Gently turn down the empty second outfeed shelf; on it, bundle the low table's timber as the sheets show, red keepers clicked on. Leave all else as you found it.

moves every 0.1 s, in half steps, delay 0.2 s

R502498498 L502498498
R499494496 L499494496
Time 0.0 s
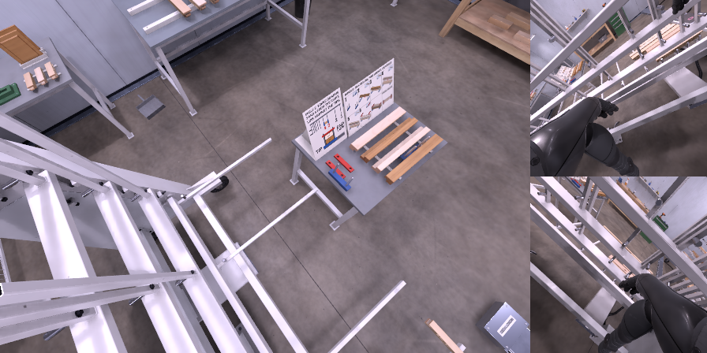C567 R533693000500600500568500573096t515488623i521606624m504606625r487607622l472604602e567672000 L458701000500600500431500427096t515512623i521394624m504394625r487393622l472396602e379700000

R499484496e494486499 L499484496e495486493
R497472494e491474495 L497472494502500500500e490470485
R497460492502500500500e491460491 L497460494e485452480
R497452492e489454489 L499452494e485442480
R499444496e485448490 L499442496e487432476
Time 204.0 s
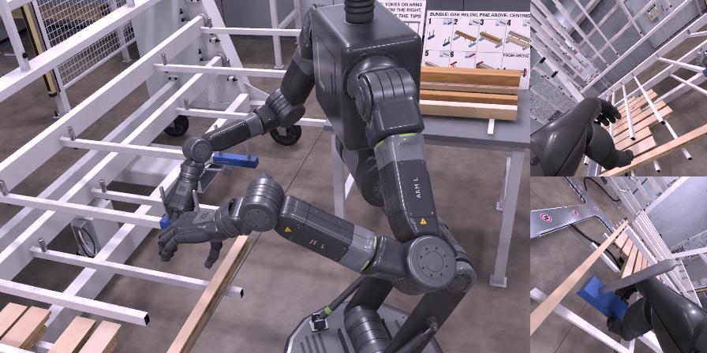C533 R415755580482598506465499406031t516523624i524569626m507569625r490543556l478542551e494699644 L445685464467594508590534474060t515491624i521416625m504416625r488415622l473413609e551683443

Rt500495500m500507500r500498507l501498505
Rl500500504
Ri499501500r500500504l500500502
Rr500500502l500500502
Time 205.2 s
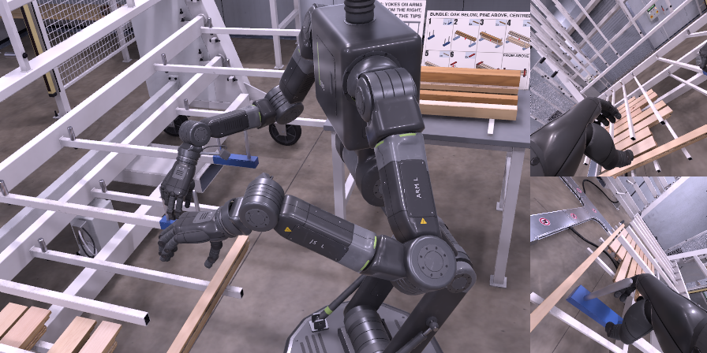C533 R416735580481598506465499406047t515516624i523577626m507578625r490541566l479540559e491696648 L445685464467594508590534474060t515491624i521416625m504416625r488415622l473413609e551683443

R498404547499494497500
R495448592500488496500
R495484630499484493500e522462576
R502502644499484493500e537464577
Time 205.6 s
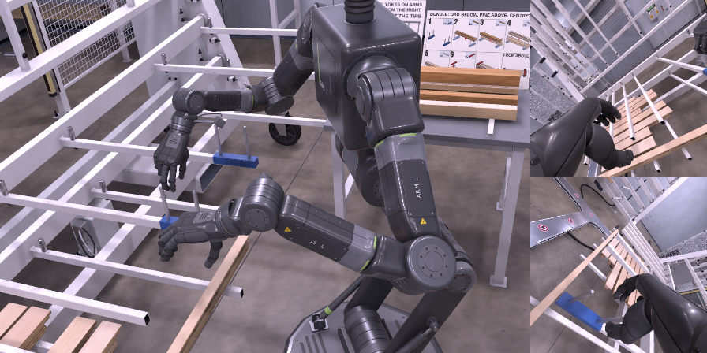C533 R415714586482598505467499406047t515516624i523577626m507578625r490541566l478539560e487689655 L445685464467594508590534474060t515491624i521416625m504416625r488415622l473413609e551683443

R512506645498482495500
R522506643498484495500
R531506638499484493500
R540508633501486494500
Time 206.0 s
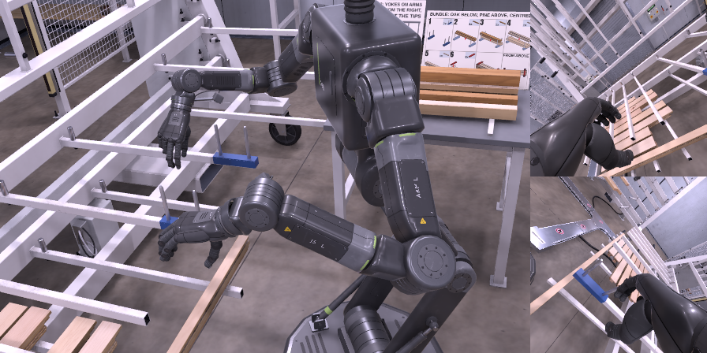C533 R416714609485599502477499403047t515516624i523577626m507578625r490541566l478539560e493683667 L445685464467594508590534474060t515491624i521416625m504416625r488415622l473413609e551683443

R549510633501486494500
R559514631501486494500e560464546
R566516625501486494500
R571516619501486494500
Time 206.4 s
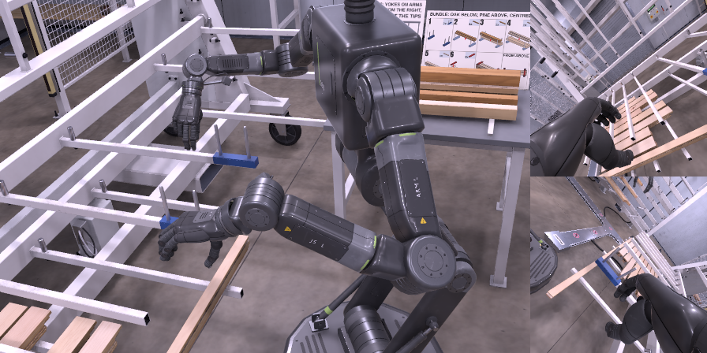C533 R424716636488599500486499401047t515516624i523577626m507578625r490541566l478539560e503675679 L445685464467594508590534474060t515491624i521416625m504416625r488415622l473413609e551683443

R574516611501486494500
R580516608503488495500
R586518604503488495500
R594518601503488493500
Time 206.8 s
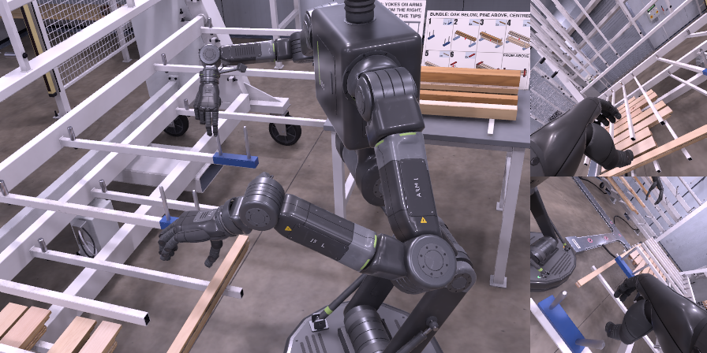C533 R438719659491600499496498400047t515516624i523577626m507578625r490541566l478539560e515669686 L445684464467594508590534474060t515491624i521416625m504416625r488415622l473413609e551683443

R600520597502488492500
R605522593503488495500
R610528586503488495500
R616532582503488493500
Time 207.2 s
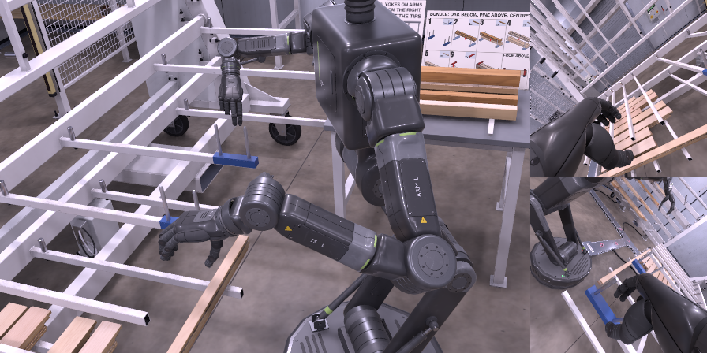C533 R458722681494600498505499400047t515516624i523577626m507578625r490541566l478539560e530666688 L446684464467594508590534474060t515491624i521416625m504416625r488415622l473413609e551683443

R619538577502488492500
R619544572502490492500
R607546563503490495500e542492495
R586540548503492495500e528492497
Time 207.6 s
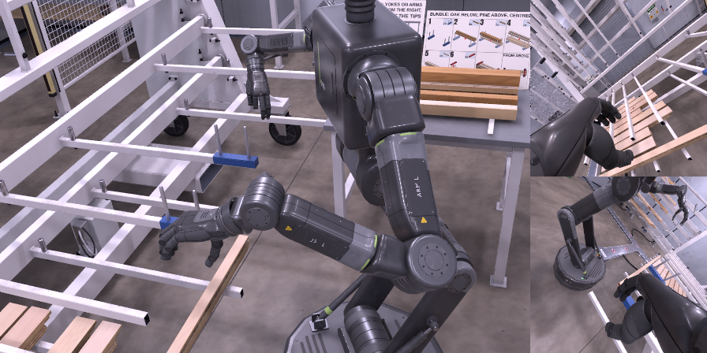C533 R481729697497600498513499401047t515516624i523577626m507578625r490541566l478539560e541665687 L446684464467594508590534474060t515491624i521416625m504416625r488415622l473413609e551683443

R555528530
R528514515502498496500
R511506505
hold
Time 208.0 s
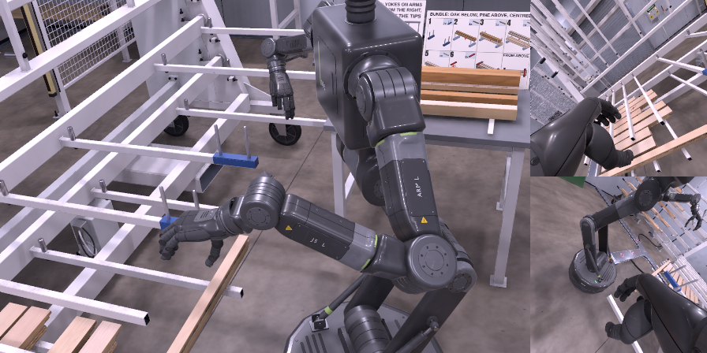C533 R495735706499600499517499401047t515516624i523577626m507578625r490541566l478539560e544664686 L446684464467594508590534474060t515491624i521416625m504416625r488415622l473413609e551683443

hold
hold
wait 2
R497498497
R496498494
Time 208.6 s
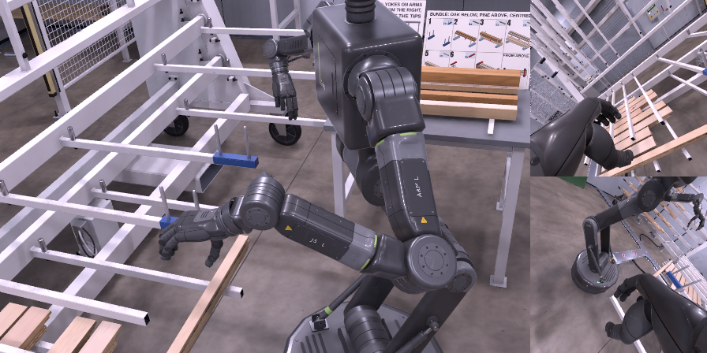C533 R497736707500600500518500402047t515516624i523577626m507578625r490541566l478539560e545664686 L446684464467594508590534474060t515491624i521416625m504416625r488415622l473413609e551683443

hold
hold
hold
B499499499
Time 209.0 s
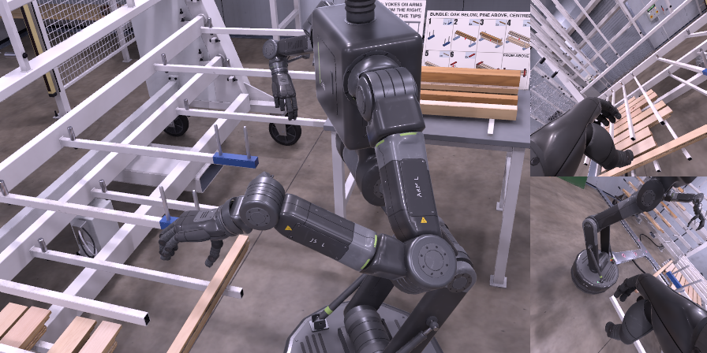C533 R497736706500600500518500402047t515516624i523577626m507578625r490541566l478539560e545664686 L446684464467594508590534474060t515491624i521416625m504416625r488415622l473413609e551683443

B494495494
B486489486
B477483477
B469477469
B462472462
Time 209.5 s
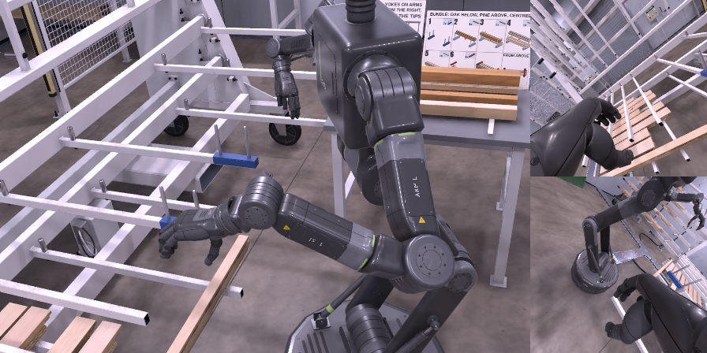C533 R503736710500600500515500401047t515516624i523577626m507578625r490541566l478539560e554664691 L445685469467594509590534472060t515491624i521416625m504416625r488415622l473413609e551683447

B456468456
B450464450
B446462447
B444461445
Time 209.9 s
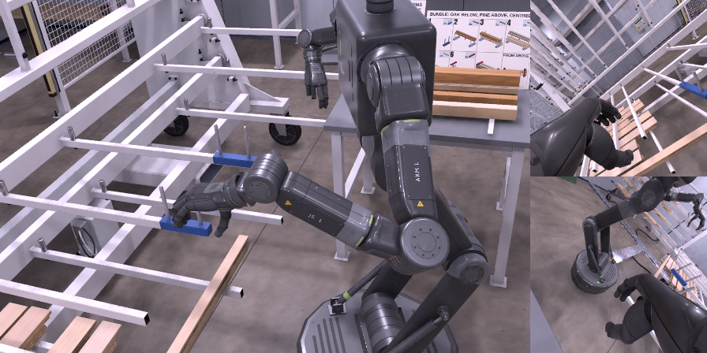C533 R530736725500600500505500400047t515516624i523577626m507578625r490541566l478539560e576664700 L449685492468594512586534463060t515491624i521416625m504416625r488415622l473413609e552683458

B443460444
B442459443
B443460445
B447463447
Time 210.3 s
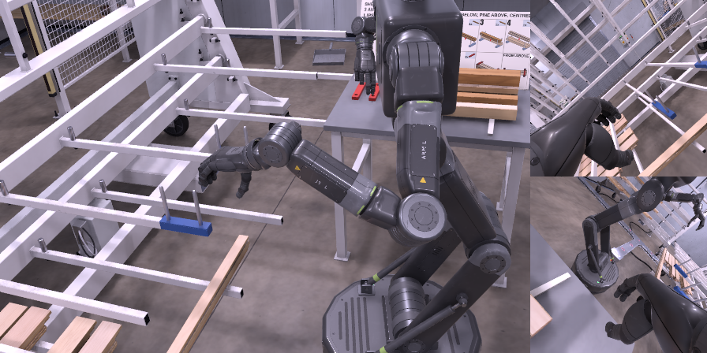C533 R577736744500600499489499401047t515516624i523577626m507578625r490541566l478539560e618664712 L461684526470594517579534450060t515491624i521416625m504416625r488415622l473413609e556683476

B453466453
B458469458
B464474464
B471480471
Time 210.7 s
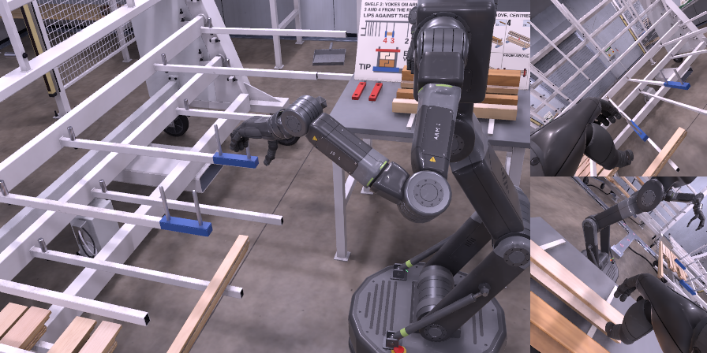C533 R630736756499600500473499404047t515516624i523577626m507578625r490541566l478539560e668664717 L479684561473594522570534437060t515491624i521416625m504416625r488415622l473413609e564683497

B479485480
B488491489
hold
hold
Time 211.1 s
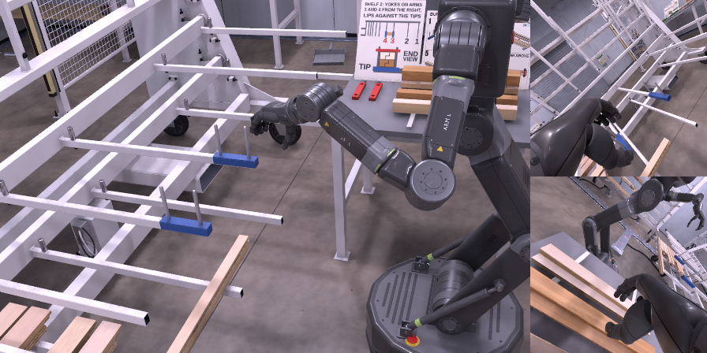C533 R653736758499600500466499406047t515516624i523577626m507578625r490541566l478539560e684664716 L488684574475594524565534432060t515491624i521416625m504416625r488415622l473413609e567683503

hold
hold
hold
hold
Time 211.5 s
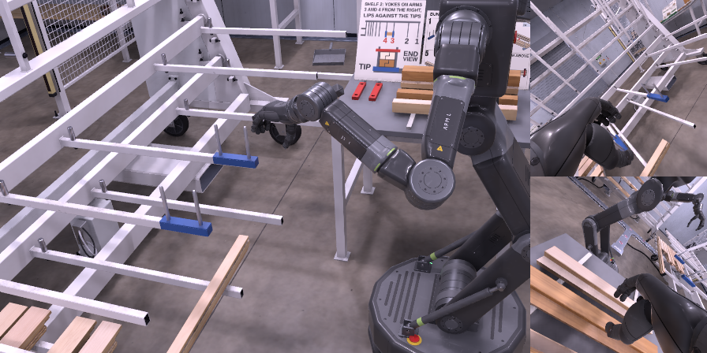C533 R654736758500600500465500406047t515516624i523577626m507578625r490541566l478539560e686664716 L487685575476594524565534432060t515491624i521416625m504416625r488415622l473413609e568683504

hold
hold
hold
hold
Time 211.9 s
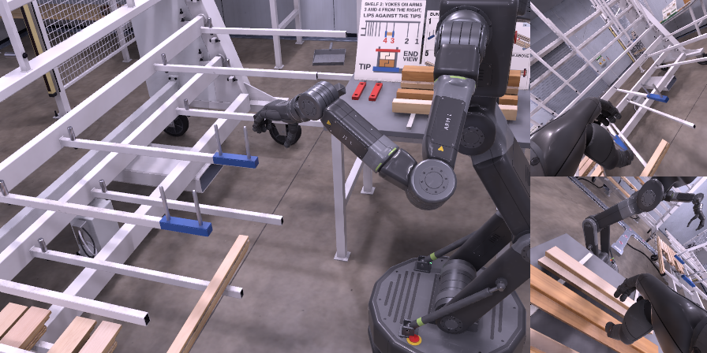C533 R655736758500600500465499406047t515516624i523577626m507578625r490541566l478539560e686664716 L488684575475594524565534432060t515491624i521416625m504416625r488415622l473413609e568683504

hold
R496518498
R496534498
R495534497501500498500
